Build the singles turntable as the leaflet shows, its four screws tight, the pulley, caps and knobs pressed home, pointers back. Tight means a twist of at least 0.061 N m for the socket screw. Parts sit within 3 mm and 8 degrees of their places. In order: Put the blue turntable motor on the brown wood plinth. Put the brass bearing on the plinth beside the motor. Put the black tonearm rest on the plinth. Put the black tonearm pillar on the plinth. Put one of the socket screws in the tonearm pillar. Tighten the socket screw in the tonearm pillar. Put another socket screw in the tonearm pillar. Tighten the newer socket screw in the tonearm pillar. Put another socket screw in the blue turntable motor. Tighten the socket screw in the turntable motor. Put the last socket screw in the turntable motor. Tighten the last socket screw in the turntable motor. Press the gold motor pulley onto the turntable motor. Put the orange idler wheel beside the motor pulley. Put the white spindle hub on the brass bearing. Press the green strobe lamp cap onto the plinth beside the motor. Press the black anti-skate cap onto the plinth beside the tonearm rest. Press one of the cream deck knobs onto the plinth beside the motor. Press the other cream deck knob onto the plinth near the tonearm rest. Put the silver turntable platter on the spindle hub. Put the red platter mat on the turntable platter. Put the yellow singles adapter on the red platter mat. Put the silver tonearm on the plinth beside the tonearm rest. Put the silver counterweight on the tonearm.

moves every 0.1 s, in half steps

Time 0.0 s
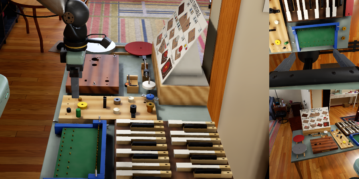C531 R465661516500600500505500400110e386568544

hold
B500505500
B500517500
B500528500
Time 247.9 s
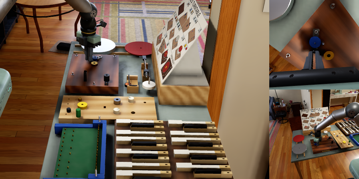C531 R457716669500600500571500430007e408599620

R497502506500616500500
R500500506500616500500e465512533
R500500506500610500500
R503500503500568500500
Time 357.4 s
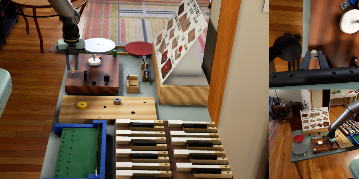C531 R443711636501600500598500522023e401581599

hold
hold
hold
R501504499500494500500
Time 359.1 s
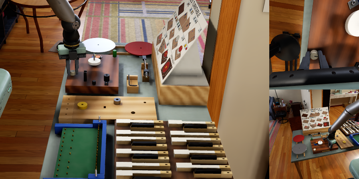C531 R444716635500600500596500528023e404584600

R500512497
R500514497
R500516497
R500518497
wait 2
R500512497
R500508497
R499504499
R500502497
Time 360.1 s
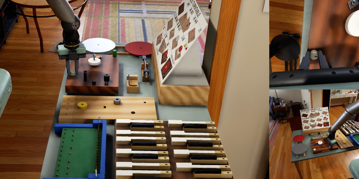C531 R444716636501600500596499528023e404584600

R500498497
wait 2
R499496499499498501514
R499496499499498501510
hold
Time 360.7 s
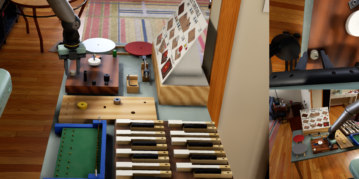C531 R443716635500600500596500528037e404584600

R500500500500500500500
hold
Re510500490
Re518500482
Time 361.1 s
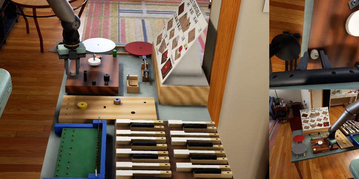C531 R443716635500600500596500528033e405583599

Re522500477
R501492501e514498477
R503470500500500497500e491486477
R500454511500502492500
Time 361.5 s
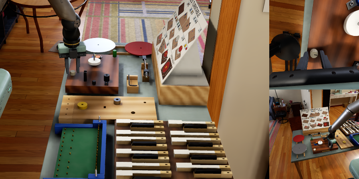C531 R444713635501600500596499528033e407582594

R497460551501504482500
R499474586501504473500
R499486600501506465500
R498492599503506463500
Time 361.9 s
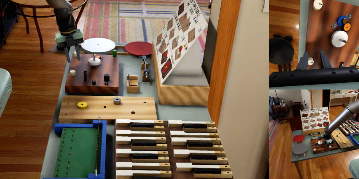C531 R444706651520598500595481525033e396581603

R496496595503506463500
R499496586504506462500
R499498583504506462500
R500496582504506462500
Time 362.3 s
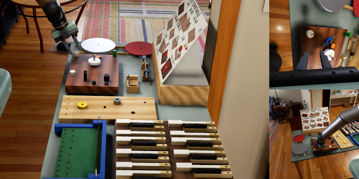C531 R443705668543590501588458520033e380587620

R502496581504504462500
R500494579504504462500
R500494576504504462500
R499494578505504463500
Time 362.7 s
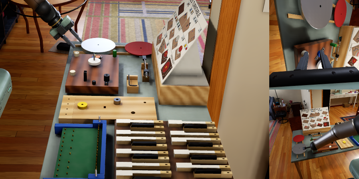C531 R443704688569573502572432515033e362600635

R498494576507504462500e423586556
R496498578507504462500
R491502581507504462500
R492510582507504462500
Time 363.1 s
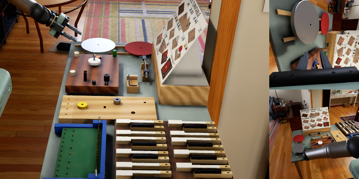C531 R442703706586551502550414509033e348619646

R491524583507502462500e480620543
R492542576505502463500
R499562555505500466500
R502572535505500472500
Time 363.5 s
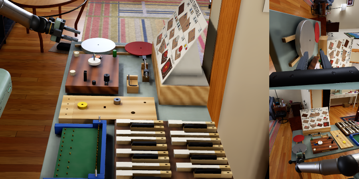C531 R440710721596528502528404504033e346647654

R503558517504500482500
R503538506503500489500
R500520500
R499512499
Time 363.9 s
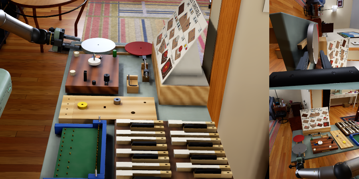C531 R440721724599516503516401501033e348662655

hold
hold
hold
R500500500500500500495
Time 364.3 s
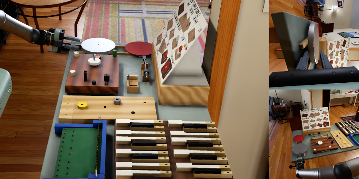C531 R440722724599516503516401502031e348662655

hold
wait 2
R500502500
R500506503
R500508503
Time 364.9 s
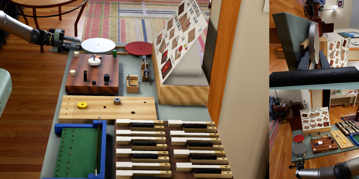C531 R440722724599516503516401501028e348663655

R503508503
R507506501
R511502500
R516502501
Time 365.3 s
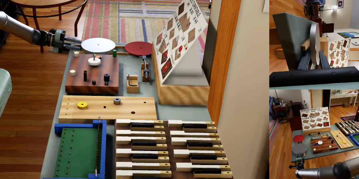C531 R441723725599516503516401501027e349664655

R517502500
R514502500
R514500500
R511500500
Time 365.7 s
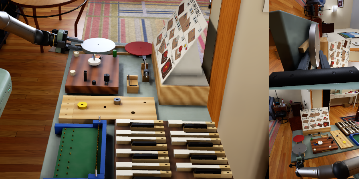C531 R444723725599516503516401502027e351664656

R507502499
hold
R503502500
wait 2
R501502499500500500473
hold
R500502500
hold
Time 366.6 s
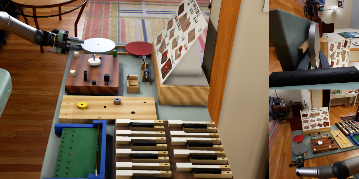C531 R445723725599516503516401501027e352664656

hold
hold
hold
hold
hold
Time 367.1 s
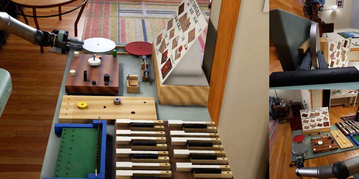C531 R445724725599515503515401501019e352665656

R500482500
R503462500499500504500
R504452501499500513500
R507456501497500523500
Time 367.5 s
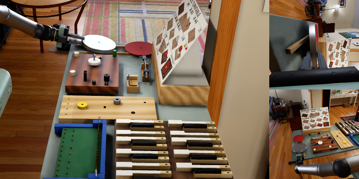C531 R446716725598521503521402502018e351658656

R510454501497500531500
R516452501499500533500
R521454498499500533500
R524456498499500533500
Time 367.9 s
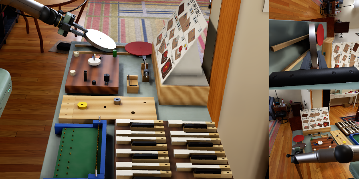C531 R449706725589546502546411503018e359637654

R528458497499500533500
R531460500499500533500
R534464500499500533500
R535466501499500533500
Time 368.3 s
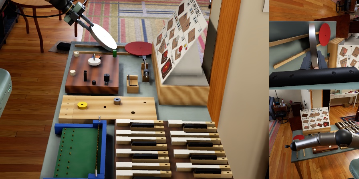C531 R456698725573568502568427504018e375624649

R540468503500500531500
R541470504500500531500
R540472503500500531500
R535472501499500527500
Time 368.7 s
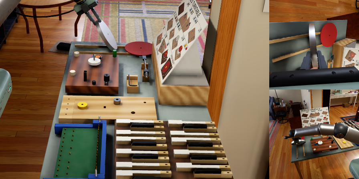C531 R464692725553585501584447504018e393624644

R521462501500500514500
R507446501501500504500
R499424493501500501500
R503414477501500501500
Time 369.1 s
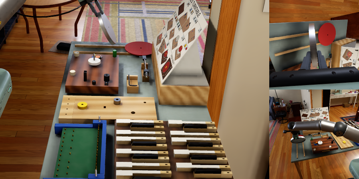C531 R466679724548588501588452504018e398624642

R504416453500500503500
R504428434499500504500
R505450418500500506500
R505468409500500506500
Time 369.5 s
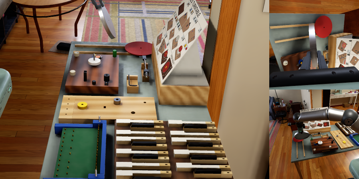C531 R467666708543590502590457505018e397605631

R505482404499502507500
R508492401499502507500
R509498400499500507500
R506498400499500507500
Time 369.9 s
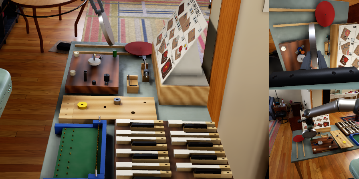C531 R469665687537593501593463505018e397590616

R505500401499500507500
R507502402500500506500
R509514405499502504500
R509528417499502504500
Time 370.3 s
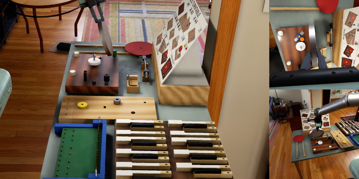C531 R471668666532595501594467504018e396581603

R505534449499500504500
R501530479
R499520496
R499510499
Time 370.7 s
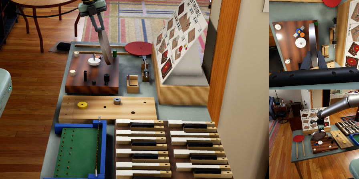C531 R471675661531595501595469505018e397580601

hold
hold
R500496500
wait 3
Re506500494
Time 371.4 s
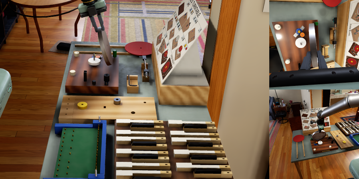C531 R471675661531595501595469505018e397580601

hold
R497500500501500496500e508498491
R493506501501500493500e500496494
R489512500500500489500e486494503
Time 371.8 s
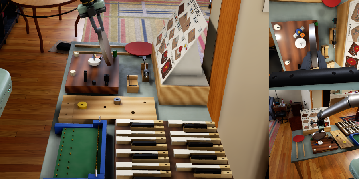C531 R471676661533594501594467505018e398580599

R482514499500500483500e473492507
R473514499501500479500e460490509
R467516496501500476500
R463516497500500475500
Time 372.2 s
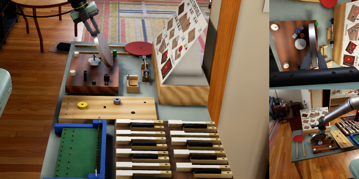C531 R467679661545589501589455504018e390578601

R463520497498500473500
R465522499498500473500
R465522499500500475500
R467524499500502475500
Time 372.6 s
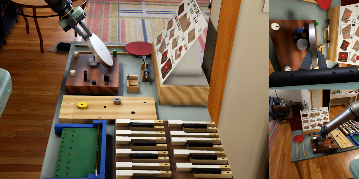C531 R458684661565576502576435505018e378578607

R467524499500502475500
R469526497500500475500
R469530497501500473500e447532551
R475530497501502473500e447540557
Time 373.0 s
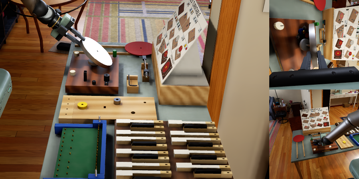C531 R451690660580560503560420504018e366584618

R479530499500502475500
R486528497500500475500
R490524499501500473500
R492518500501500479500
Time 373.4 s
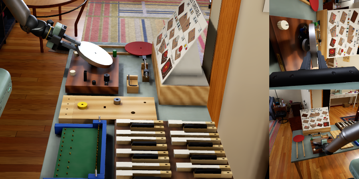C531 R448696660591541503541409503018e357594630

R492516500500500486500
R494512500500500492500
R496512499500500494500
hold
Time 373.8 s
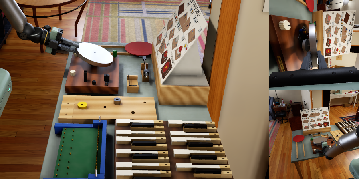C531 R447698660595531503531405502018e353601635

R499506499
hold
R500502500500502503500
hold
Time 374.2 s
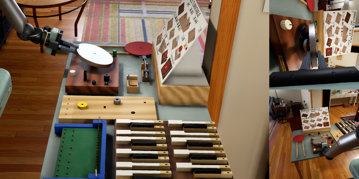C531 R446699660594533503533406502018e353601635

hold
R499502499500500494500
R499506499501500490500
R499510499500500486500
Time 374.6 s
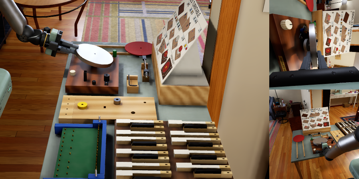C531 R446699660595530503530405502018e352603636

R499512499500500483500
R497516500500500483500
R497516500500500483500
R497518500501500487500
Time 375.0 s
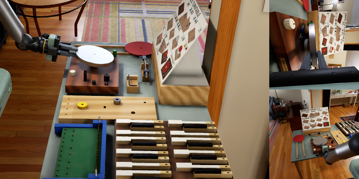C531 R446703660599516503516401502018e349613643

R499522499501500493500
R501526499500500494500e492536517
R501528499e493534516
R500522500e497526511
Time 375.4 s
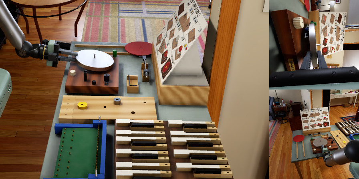C531 R446708660599512503512401501018e347621646

R500520500e499520510
R499518501e503512506
R499516501e503504503
R500512503
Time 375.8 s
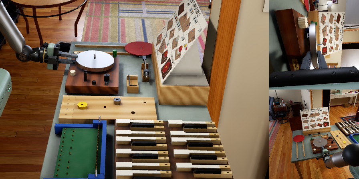C531 R446711660600509503509400501018e347625648

hold
hold
R500508500499498507515
R500508500499500507506
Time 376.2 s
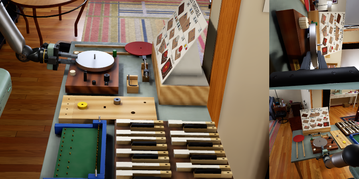C531 R446711660600509503509400501018e347626648

R501506501499500507500
hold
R500504500
R494502500
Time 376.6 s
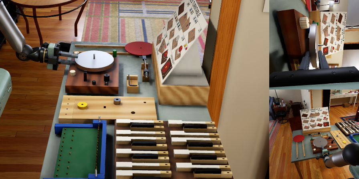C531 R446711660599512503512401501023e347624648

R489502500
R480504500
R475498500e499486493
R477474503e503464483
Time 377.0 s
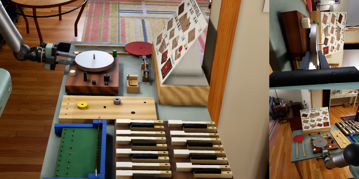C531 R442711660599512503512401502024e346623647

R490450510500498500500
R517436531
R544436555499498501500
R561452569500496503500
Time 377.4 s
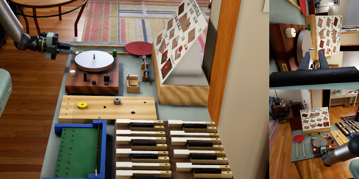C531 R445699667599513504513401502024e350612642

R568472573
R573486577500496500500
R577494579500494500500
R575500580500494503500
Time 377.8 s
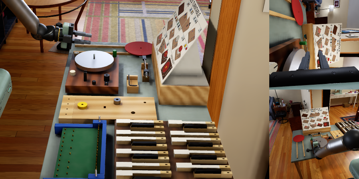C531 R461695684599513507513401502024e360615645

R574504582500494503500e548544522
R574506582500494500500
R573506583500494500500
R571506582500494503500
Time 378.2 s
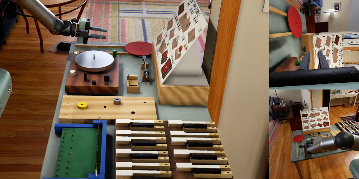C531 R477695702598514510514401503024e372625649

R570506580500494503500
R570518577500494500500
R567534575500494500500
R554556562501494501500
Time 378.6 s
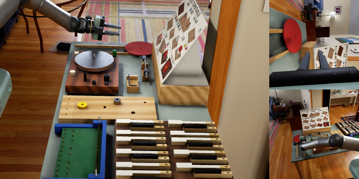C531 R493699719598515513515401504024e387641651

R538568546501494501500
R519562527
R506544511
R497526503
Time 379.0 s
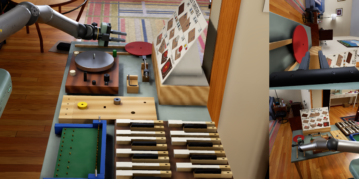C531 R498710725598516515515401503024e395657651

R499516499
hold
R500504500
hold
